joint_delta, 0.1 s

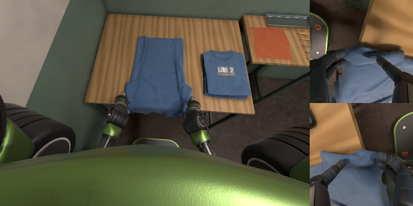R joints -25 -35 124 -44 -44 -121, 361 -173 39, 34 0 -94, -92 22 -33, 65, tips 0 -42 145, 12 40 147, -12 41 147. L joints -17 -36 125 -38 -38 -131, 364 193 40, 34 0 -94, 92 20 33, 65, tips 0 41 146, 12 -40 147, -12 -40 146. Torso joints 655. Base. Camera 85 4 834, 35 3 -94, 7 -100 0

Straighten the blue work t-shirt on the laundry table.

R516498523531489465500t500499500i500500500m500500500 L513499523533486466501t500501500i500500500m500499500 B500500500
